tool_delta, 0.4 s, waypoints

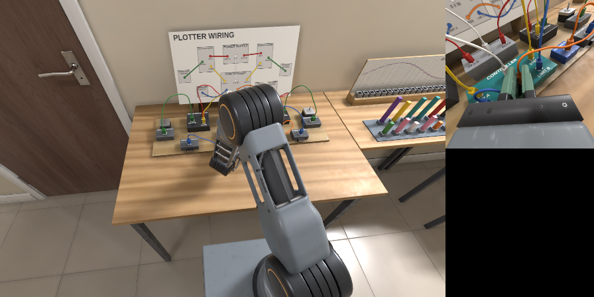R 88 628 571, 47 21 86, 88 0 -48, 11. Base. Head -7 52. Camera 693, 0 78 62, 100 0 0

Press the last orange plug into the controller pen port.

R499500500500499500513 B500500500
